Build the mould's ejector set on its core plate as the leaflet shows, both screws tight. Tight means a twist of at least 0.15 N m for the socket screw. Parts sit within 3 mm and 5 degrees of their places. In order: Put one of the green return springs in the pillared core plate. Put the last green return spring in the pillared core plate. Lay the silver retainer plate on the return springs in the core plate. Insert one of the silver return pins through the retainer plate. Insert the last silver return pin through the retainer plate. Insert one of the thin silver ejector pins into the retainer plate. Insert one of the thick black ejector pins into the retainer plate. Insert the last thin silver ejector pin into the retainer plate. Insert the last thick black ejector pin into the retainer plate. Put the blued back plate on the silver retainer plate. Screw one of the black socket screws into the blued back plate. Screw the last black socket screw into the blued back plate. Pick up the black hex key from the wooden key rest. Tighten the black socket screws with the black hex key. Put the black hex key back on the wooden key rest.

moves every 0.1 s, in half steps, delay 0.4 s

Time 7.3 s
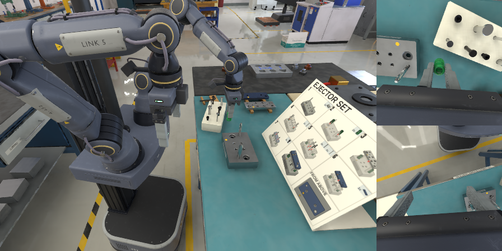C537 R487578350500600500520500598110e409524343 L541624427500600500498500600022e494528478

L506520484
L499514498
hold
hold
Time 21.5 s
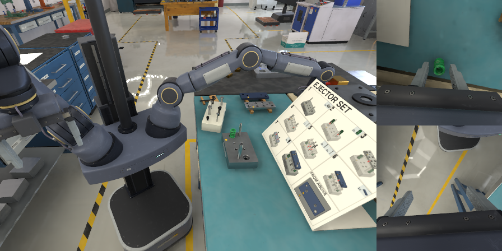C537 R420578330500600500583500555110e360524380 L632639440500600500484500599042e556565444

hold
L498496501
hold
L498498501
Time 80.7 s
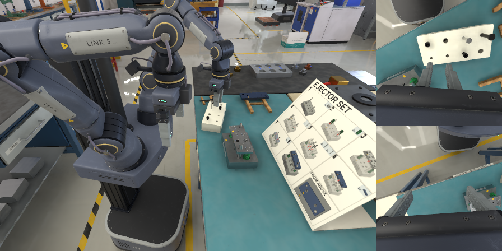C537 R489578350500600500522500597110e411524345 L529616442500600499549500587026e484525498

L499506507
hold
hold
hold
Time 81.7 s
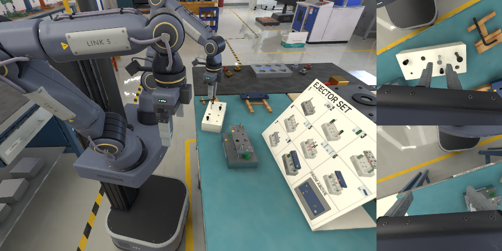C537 R489578350500600500522500597110e411524345 L525617458500600500549500587026e471522501

L498506501
L497514503
L495526504
L495532504
L496530502
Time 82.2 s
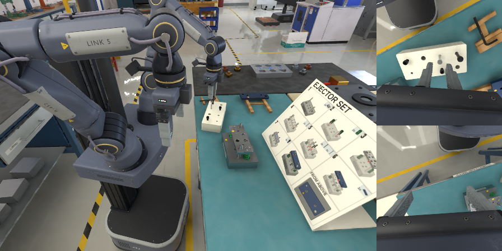C537 R489578350500600500522500597110e411524345 L525617458500600500549500587026e471523501

L498520501
hold
hold
hold
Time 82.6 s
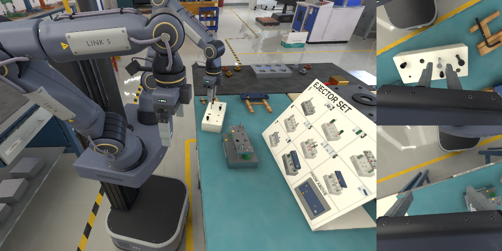C537 R489578350500600500522500597110e411524345 L525622459500600500549500587026e473523501

L500498500500500500474
hold
L498500501
hold
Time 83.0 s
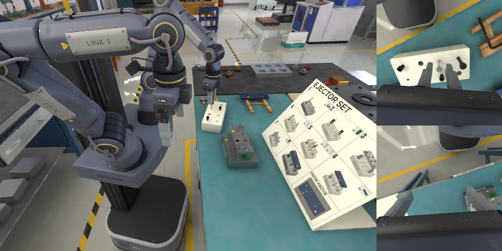C537 R489578350500600500522500597110e411524345 L525625459500600500549500587026e475524501

hold
hold
hold
hold
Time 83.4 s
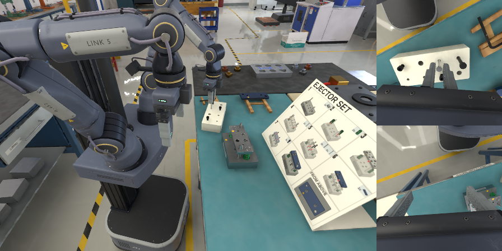C537 R489578350500600500522500597110e411524345 L525625459500600500549500587011e475524501

L501480502
L501458502
L501424502
L503402497
L511398475
L518410448
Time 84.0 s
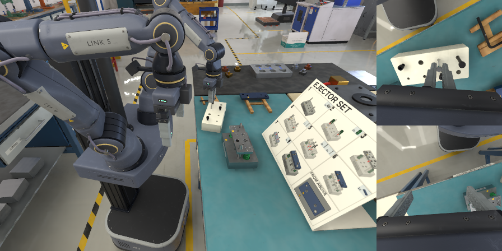C537 R489578350500600500522500597110e411524345 L525622459499600500549501587010e474523501

L530442421
L539470403500500500500
L543490392
L541498391e609530459
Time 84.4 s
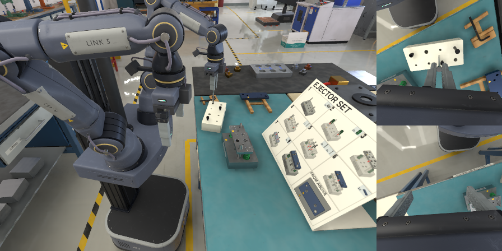C537 R489578350500600500523500597110e411524345 L527604456500600500549500587010e467522500

L539498392
L537498393
L537498393
L538502395
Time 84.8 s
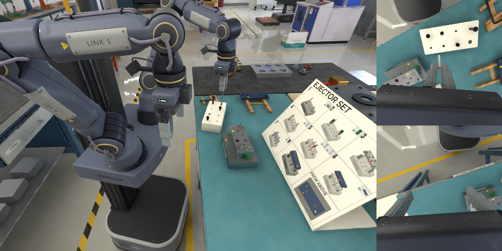C537 R489578350500600500522500597110e411524345 L535598436499600500549500587010e484525497

L539508398
L534518412
L524526441
L512528473
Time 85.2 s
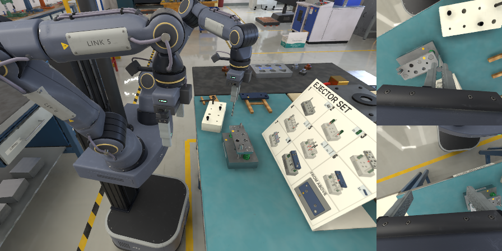C537 R489578350500600500522500597110e411524345 L543598414499600500549500587010e502531484

L503518492
L500506500
hold
hold
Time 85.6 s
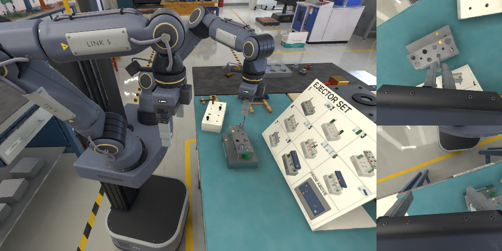C537 R489578350500600500522500597110e411524345 L549602398499600500549500587010e512539468

hold
hold
L498498505
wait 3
L500500500
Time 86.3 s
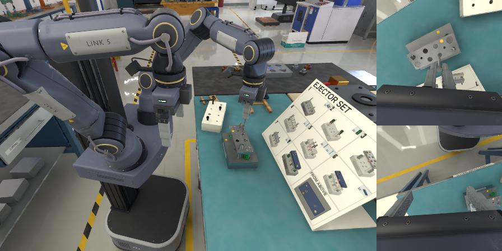C537 R489578350500600500523500597110e411524345 L550604397500600500549500587010e513539467

L500502500
L501504502
L501504502
L501502502
hold
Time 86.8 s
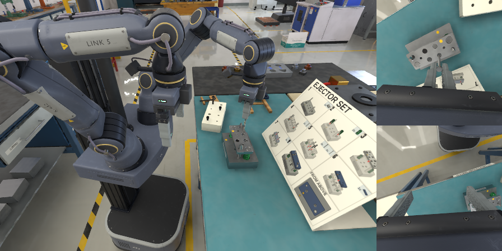C537 R489578350500600500522500597110e411524345 L550604398500600500549500587010e513539467

hold
L498504501
L498510501
L499522503e511510504
L499530503
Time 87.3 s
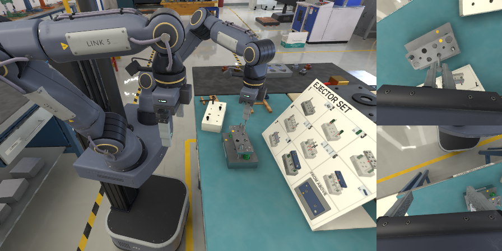C537 R489578350500600500522500597110e411524345 L550605398500600500549500587010e514540467

L497542503
L496552502
L497558503
L497560503
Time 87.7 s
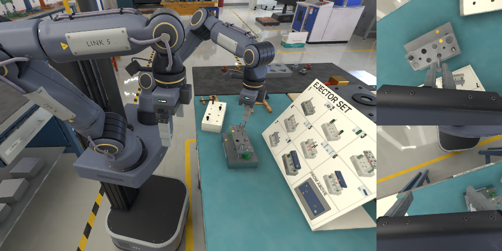C537 R489578350500600500522500597110e411524345 L550607398500600500549500587010e514541467

L497548503
L497534503
L497516503
hold
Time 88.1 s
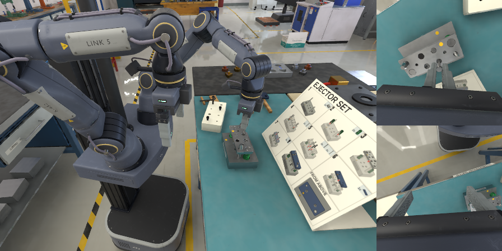C537 R489578350500600500522500597110e411524345 L550618398500600500549500587010e517543467

hold
L497502503500500500514
L497502503500500500511
hold
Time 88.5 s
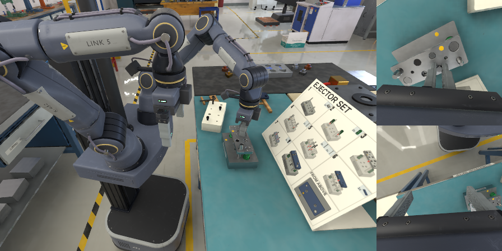C537 R489578350500600500522500597110e411524345 L550625398500600500549500587010e518545467

hold
L499500503
L499484503
L500466504
L494450516
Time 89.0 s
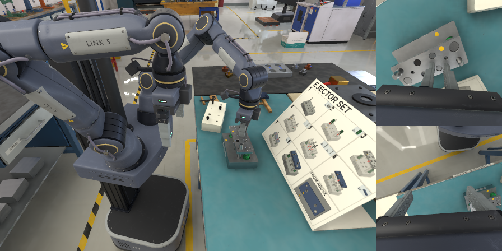C537 R489578350500600500522500597110e411524345 L550625398500600500549500587024e518545467

L487452534500500500507
L479466569e471472562
L471486597e461470584
L468496613
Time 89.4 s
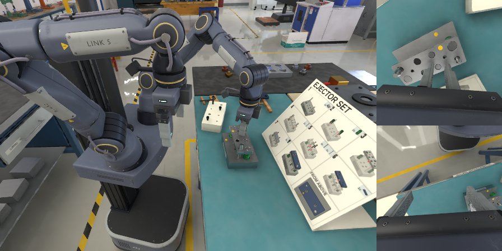C537 R489578350500600500522500597110e411524345 L550622398500600500549500587021e518544467

L466498614
L465498611
L462498610
L461498608
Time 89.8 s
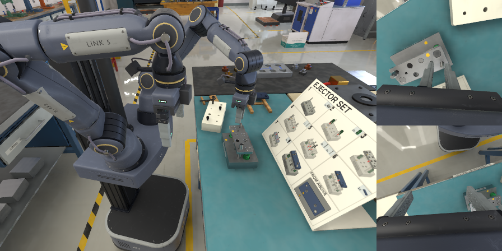C537 R489578350500600500522500597110e411524345 L547615411500600500549500587021e511538479

L462500605
L462500605
L461498608
L465498602
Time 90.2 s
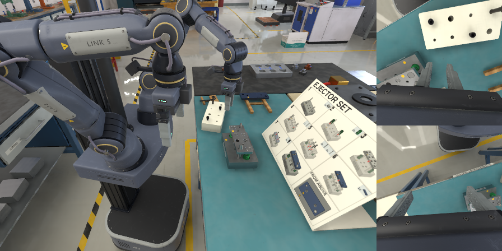C537 R489578350500600500522500597110e411524345 L540615434500600500549500587028e497531494

L472500588
L482506561
L491512537
L496510515
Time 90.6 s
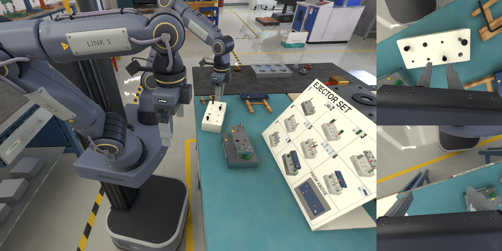C537 R489578350500600500522500597110e411524345 L532615456500600500549500587028e477524502

hold
hold
hold
hold
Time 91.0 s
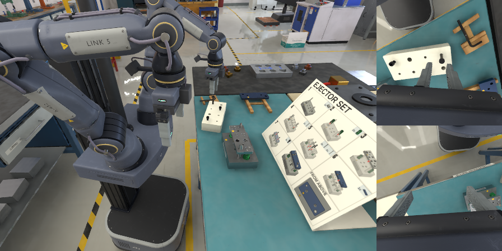C537 R489578350500600500523500597110e411524345 L528617469500600500549500587028e467522501

hold
L499500498
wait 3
L501512502
L502524505
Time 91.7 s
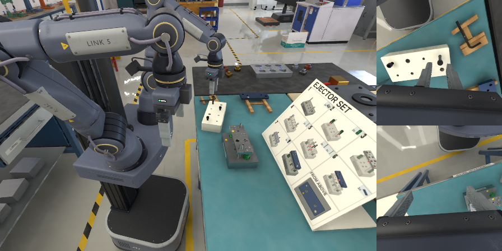C537 R489578350500600500522500597110e411524345 L528617470500600500549500587028e467522501

L501534506
L498534505
L497522503
hold
hold
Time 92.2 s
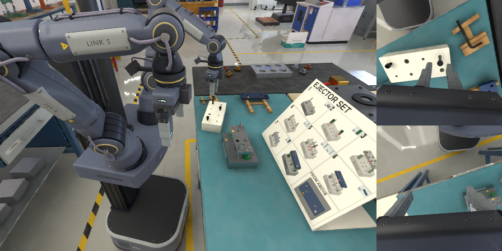C537 R489578350500600500522500597110e411524345 L529620470500600500549500587028e469523502

L497498499500498500472
hold
L500498500500500500500
hold
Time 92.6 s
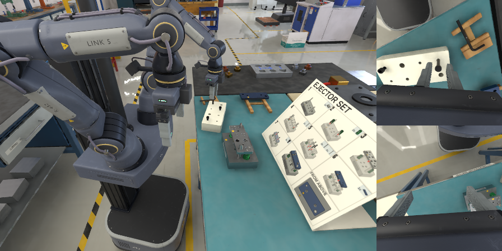C537 R489578350500600500522500597110e411524345 L529625471500600500549500587028e471523503

hold
hold
hold
hold
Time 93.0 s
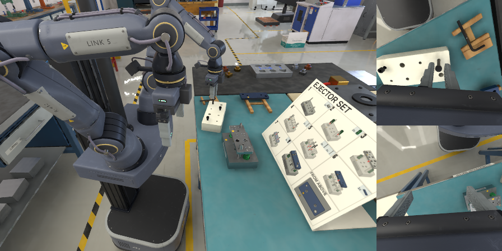C537 R489578350500600500522500597110e411524345 L529625471500600500548500587014e471523503

L498482501
L498462501
L501432497
L503408492
L506398475
L509408456
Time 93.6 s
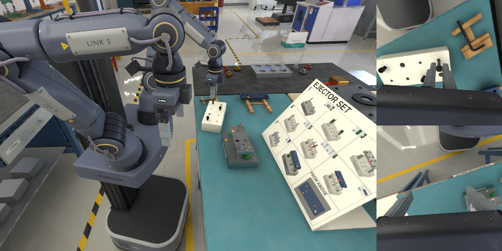C537 R489578350500600500522500597110e411524345 L529624471499600500549500587012e471523502

L518436428
L523462406
L528486393e599522501
L528494388e609526488
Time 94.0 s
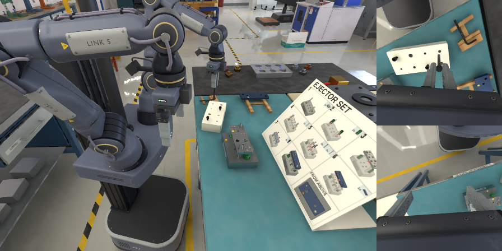C537 R489578350500600500522500597110e411524345 L530607468500600500549500587012e463521501

L532498391e607530473
L531498396e597530458
L531500394
L528498393
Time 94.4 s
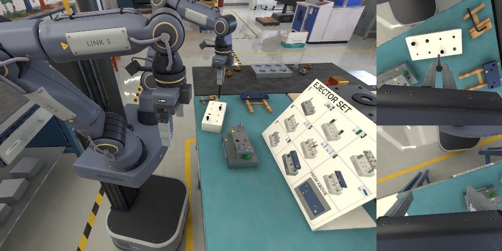C537 R489578350500600500522500597110e411524345 L534597451500600500549500587012e476524501

L525500392
L522502398
L522502398
L524502394499500498500
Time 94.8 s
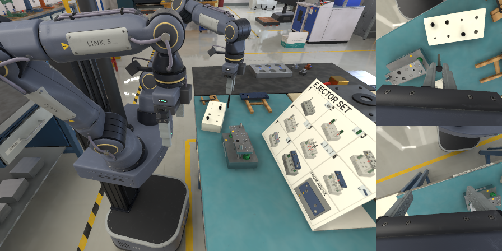C537 R489578350500600500522500597110e411524345 L541597429499600500549500587012e497530493

L523510401
L519518417
L513524446
L506524475e515520480
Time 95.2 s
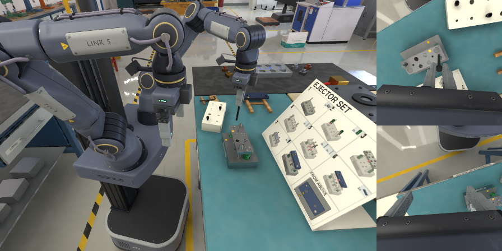C537 R489578350500600500522500597110e411524345 L546598407499600500549500587012e510536476

L502516495
hold
hold
hold
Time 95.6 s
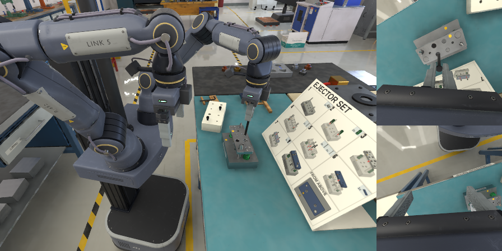C537 R489578350500600500522500597110e411524345 L550601389500600501549500587012e515543459

hold
hold
L497498503
hold
L497498503
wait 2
L500500504
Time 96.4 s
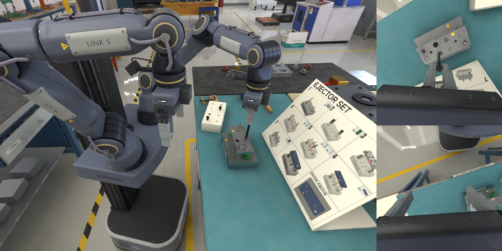C537 R489578350500600500523500597110e411524345 L551603389500600500549500587012e517544459

L501504506
L499506507
L499508507
hold
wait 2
